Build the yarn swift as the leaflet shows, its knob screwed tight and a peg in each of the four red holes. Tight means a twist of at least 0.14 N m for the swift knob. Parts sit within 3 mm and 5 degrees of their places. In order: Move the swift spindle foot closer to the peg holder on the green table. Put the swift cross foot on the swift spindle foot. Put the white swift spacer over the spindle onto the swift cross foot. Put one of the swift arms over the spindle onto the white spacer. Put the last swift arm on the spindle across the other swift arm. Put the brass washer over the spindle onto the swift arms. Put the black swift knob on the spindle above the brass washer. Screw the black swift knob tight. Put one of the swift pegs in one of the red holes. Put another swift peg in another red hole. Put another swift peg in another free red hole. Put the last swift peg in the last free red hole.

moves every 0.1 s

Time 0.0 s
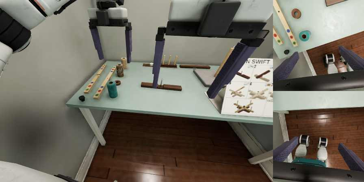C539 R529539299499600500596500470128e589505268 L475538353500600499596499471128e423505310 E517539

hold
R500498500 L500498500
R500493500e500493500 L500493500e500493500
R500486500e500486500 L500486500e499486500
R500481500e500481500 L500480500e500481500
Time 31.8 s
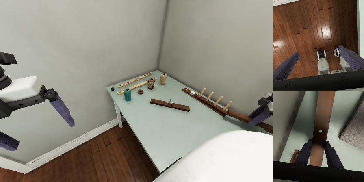C539 R670623330501600501439501420040e630548266 L431570284501600500587499550128e385508225 E470539

R460477518500478501500e501497496
R460480517500478501500e500500499
R460483518500478501500e499498504
R459485520500478500500e499496509
R458487520500478500500e499497512
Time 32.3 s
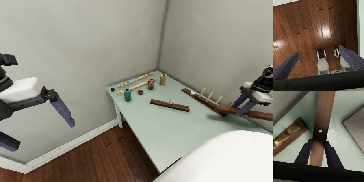C539 R648613340500600501479501402040e630546266 L431571284501600500587499550128e385508225 E470539

R456489519499478500500e498498514
R455490519500478501500
R455491519500479501500
R455492518500479500500
R455493518500478500500
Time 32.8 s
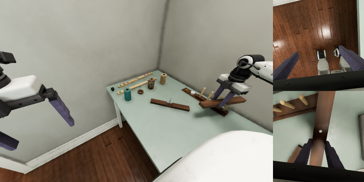C539 R623606351500600501521501402040e629543276 L431569284501600500587499550128e385508224 E470539

R455495517500478500500
R455496514500479500500
R456496513500479500500
R455498513500478501500
R454501513500478501500
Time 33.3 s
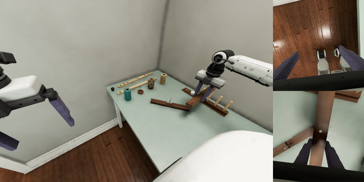C539 R598604359500600500560500420040e624540288 L431569284501600500587499550128e385508224 E470539

R453504513500478500500
R452507512501478500500
R453510509501479500500
R456512508500479500500e482495524
R461515507500479501500e482494522 Le500497500
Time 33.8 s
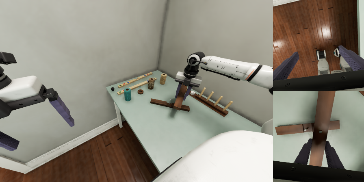C539 R572610365500600500587500452040e615539303 L431570284501600500587499550128e385508224 E470539

R468519505500481501500
R482519503501488500500
R494517500501494500500
R500510499
hold
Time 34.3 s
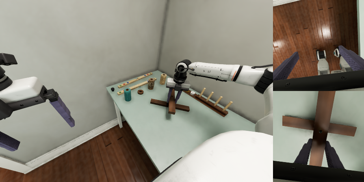C539 R563619366499600500596501471040e610539309 L431570284501600500587499550128e385508224 E470539

hold
hold
R500500501
R499503501
R499505501
R499505501
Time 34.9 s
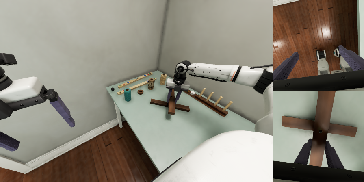C539 R562621366499600500596501470040e610539309 L431570284501600500587499550128e385508224 E470539

R500505501
R500505500
R500505500
R499505501
R499505501
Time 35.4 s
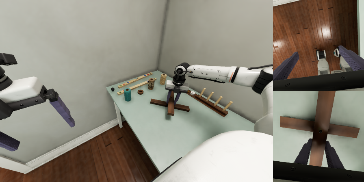C539 R562624367499600500596501470040e609540310 L431570284501600500587499550128e385508224 E470539

R500504500
R500504499
R500505500
R500505500
R500505500
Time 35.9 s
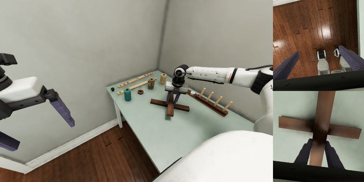C539 R562627367499600500596501470040e609540310 L431570284501600500587499550128e385508224 E470539

R500505500
R500499500
R500499500
hold
hold
hold
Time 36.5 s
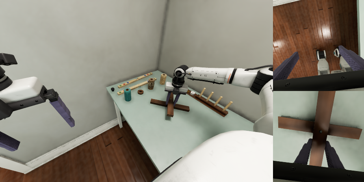C539 R562627367499600500596501470040e608540310 L431570284501600500587499550128e385508224 E470539

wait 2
R500500501
R501500501500498500500
R500501501
R499501501500501500500
R498501500500503500500
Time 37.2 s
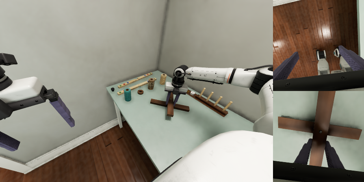C539 R562627367500600500595500470040e608540311 L431570284501600500587499550128e385508224 E470539

R498501499500503500500
hold
R500501498500498500500
R502500498500497501500
R502501499499497501500
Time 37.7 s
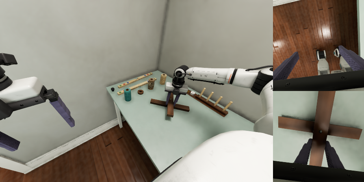C539 R562627367499600501596501471040e609540310 L431570284501600500587499550128e385508224 E470539

R502501500
R501500501500501499500
R500501502500503499500
R498500502500503500500
hold
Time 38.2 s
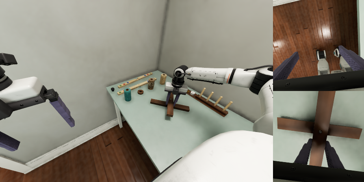C539 R562628367499600500595500469040e608541311 L431570284501600500587499550128e385508224 E470539

R499499500501499500500
R500500499
R500500499500499500500
hold
hold
R500500500
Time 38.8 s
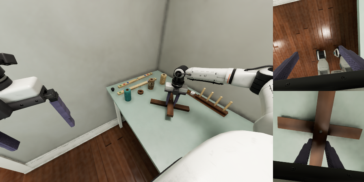C539 R562628367500600500595501470040e608541310 L431570284501600500587499550128e385508224 E470539

R500502500
R500504500
R500505501
R500505501
R501505500
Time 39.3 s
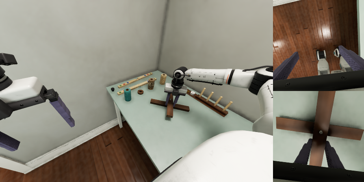C539 R562630367499600500595501470040e608541311 L431570284501600500587499550128e385508224 E470539

R501505500
R500505500
R500505500
R500505500
R500505500
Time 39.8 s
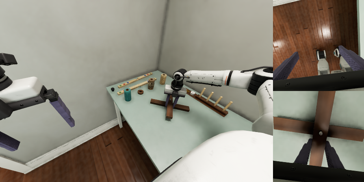C539 R562633367499600500595501470040e607542311 L431570284501600500587499550128e385508224 E470539

R500505500
R500506500
R501506500
R501505500
R500504500
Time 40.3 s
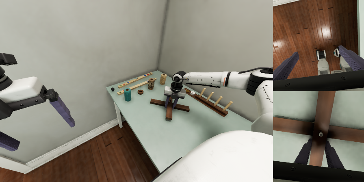C539 R562636367499600500595501470040e607542312 L431570284501600500587499550128e385508224 E470539

R500505501
R500505501
R499505500
R499504500
R500504500
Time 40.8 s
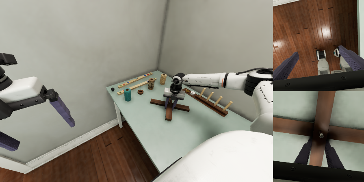C539 R562639367500600500595500470040e606543313 L431570284501600500587499550128e385508224 E470539

R500505500
R500505499
hold
R500501500
hold
hold
R500501500500500500516
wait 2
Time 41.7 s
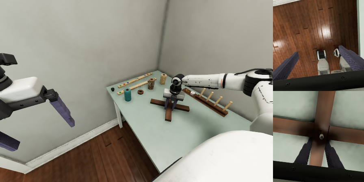C539 R562641367499600500595501470040e606544313 L431570284501600500587499550128e385508224 E470539

hold
hold
hold
R500497500
R501485499500502500500
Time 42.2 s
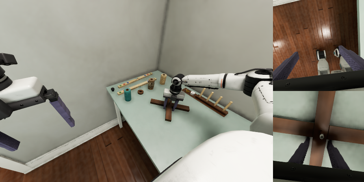C539 R562640367500600500595500470056e606544313 L431570284501600500587499550128e385508224 E470539

R506473498501505500500
R517471492502510499503
R529474485502514499497
R536477483502516499500
R540479482502516499496
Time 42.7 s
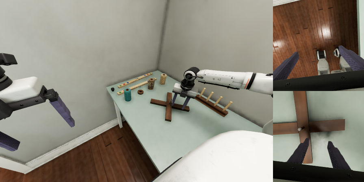C539 R576625360501600504586501448059e617540301 L431570284501600500587499550128e385508224 E470539

R542482484502516498500
R544485486502517498495
R545487487502516498500
R545488487502516497500e512503469
R545490488501516497500e509505473
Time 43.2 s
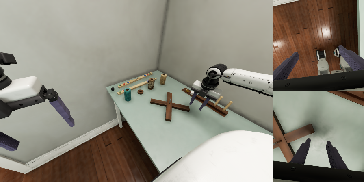C539 R601617353507599508565501424051e627540282 L431570284501600500587499550128e385507224 E470539

R546493490501516497500
R547496492502516497500
R547499493501516497500
R544505495501516497500
R537512496501514497500e501502494
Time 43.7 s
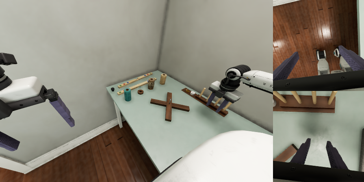C539 R626617349514599507539501408051e630540271 L431570284501600500587499550128e385508224 E470539

R522516498501510498500e500503498
R507514499501507498500e499502502
R501508500
hold
hold
hold
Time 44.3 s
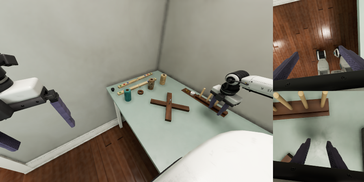C539 R630623348517598506531501405051e630542271 L431571284501600500587499550128e385508224 E470539

B501500500
B507500502
B517500504
B528500507
B539500509
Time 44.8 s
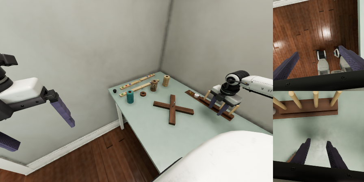C539 R630623348517598507531501405051e631542269 L431571284501600500587499550128e386508223 E470539

B548501511
B554501513
B559501514
B563501515
B564501515
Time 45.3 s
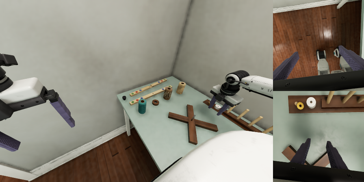C539 R630623348517598506531501405051e632542267 L431571284501600500587499550128e387508222 E470539

B563500515
B560500514
B555501513
B548501512
B540501510
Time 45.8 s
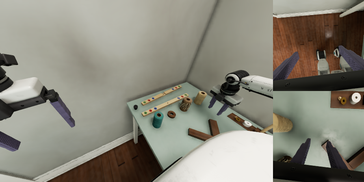C539 R630623348517598506531500405051e632541269 L431571284501600500587499550128e386508223 E470539

B530500507
B519500504
B508500502
B501500492
B499500475
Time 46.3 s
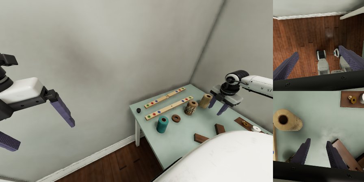C539 R630622348517598506531501405051e630542273 L431571284501600500587499550128e385508223 E470539

B499500459
R501501500 L501500501 B500500452
B500500456
B500500470
hold
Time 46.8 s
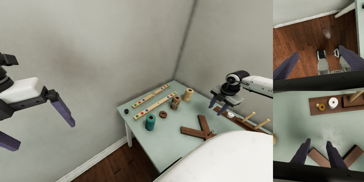C539 R630623348517598506531501405051e630542271 L431571284501600500587500550128e385508224 E470539

R498499501
hold
hold
L500500500
hold
hold
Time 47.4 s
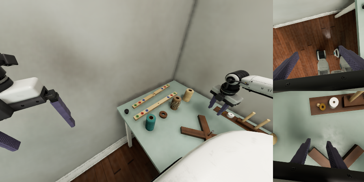C539 R630623348517598506531501405051e630542271 L431571284501600500587499550128e385508224 E470539

R502487501500501500500
R508475503500502500500
R524480506500507499500
R540491509500512498500
R547498509500513497500e496502513
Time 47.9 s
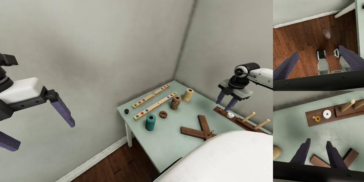C539 R643615351519598504518500402051e630541273 L431571284501600500587499550128e385508224 E470539

R548502507501513496500
R548503504501514496500
R546506499500514497500
R538516496500513497500
R528525494500512497500
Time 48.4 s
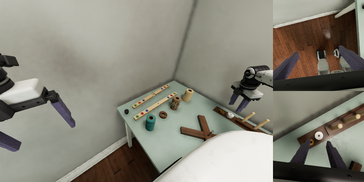C539 R666621351524597498492500400051e627541282 L431571284501600500587499550128e385508225 E470539

R516524496500507497500
R505519499501502498500
R501510499
R500503500
hold
hold
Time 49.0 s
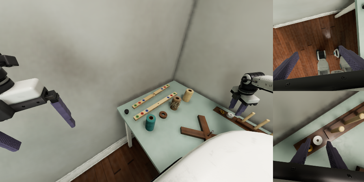C539 R669627351526597498488501401051e626541285 L431571284501600500587499550128e385508224 E470539

R501509500e498504503
R502518501e497504508
R501521501e496502511
R501521499e495502511
R501518500
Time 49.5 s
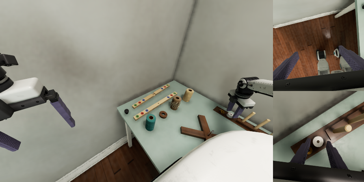C539 R669636351526596497488501401051e624542289 L431571284501600500587499550128e385508224 E470539

R501514501
R501508500
hold
hold
R500500500500500500460
R500500500500500500460
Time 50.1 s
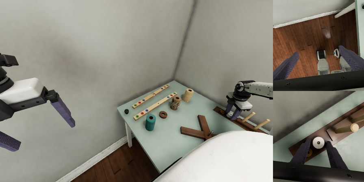C539 R670640351526596498489501401051e623542291 L431571284501600500587499550128e385508224 E470539

R500500500500500500460
hold
R500500500500500500465
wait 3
R500490500
R499481500
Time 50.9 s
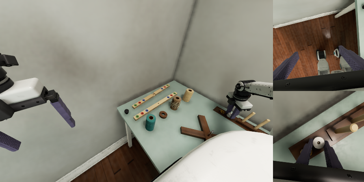C539 R670638351526596498489501401035e623542290 L431571284501600500587499550128e385508224 E470539

R493477496500502501500
R487477491499503501500
R479475485499503500500
R472473479500504500500
R468473476500505500500
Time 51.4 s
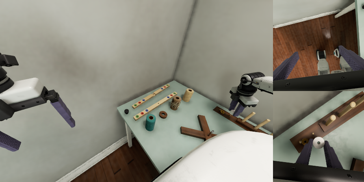C539 R661624345526597497484501401035e629541275 L431571284501600500587499550128e385508225 E470539

R464475475499504500500
R460480475499504501500
R458484474499505501500e503500477
R459489473499505501500e502502481
R460492474499505501500e501500484
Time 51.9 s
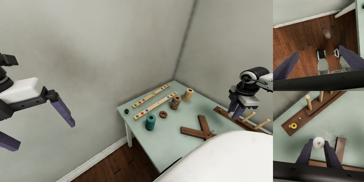C539 R640613331526596495475502403035e632539260 L431571284501600500587499550128e385508225 E470539

R459495475499505502500e501499488
R457498476499504502500e500500492
R456502477498504501500e500501497
R456504479499504501500e500501502
R459509480499504501500e500501504
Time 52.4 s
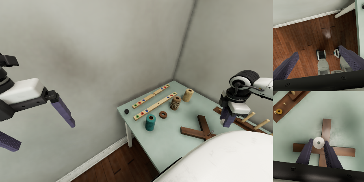C539 R617612318526596493468502405035e632539256 L431571284501600500587499550128e385508225 E470539

R465512482499504501500e500501506
R478515489499503501500e500501507
R492517496
R499511499
hold
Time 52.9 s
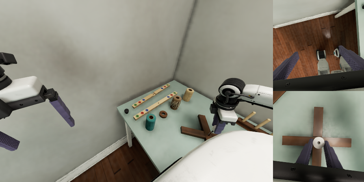C539 R607618313525596491464501407035e632538259 L431570284501600500587499550128e385508224 E470539

R500500500
hold
hold
R498502501
R497504502
R498506501
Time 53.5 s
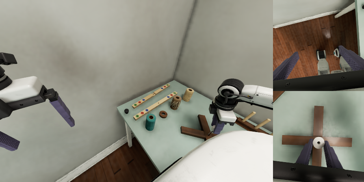C539 R606619314525597491464501407035e632539260 L431570284501600500587499550128e385508224 E470539

R499506500
R500506500
R500506500
R500506501
R500505501
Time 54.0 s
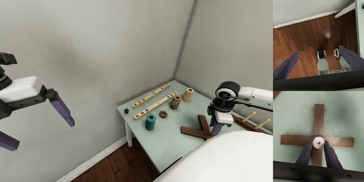C539 R606622314525597491464501407035e631538261 L431570284501600500587499550128e385508224 E470539

R500505500
R500505500
R500505500
R499505500
R499505500
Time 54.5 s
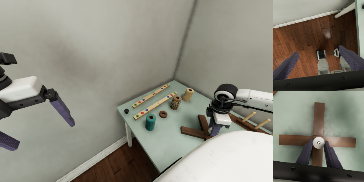C539 R606625314525596491464501407035e631538262 L431570284501600500587499550128e385508224 E470539

R499505500
R500505500
R501506499
R500506499
R500505500
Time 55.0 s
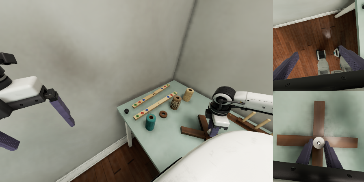C539 R606628314525597491464501407035e631538263 L431570284501600500587499550128e385508224 E470539

R500505500
R499505500
R499505500
R499505500
R499505500e500504502
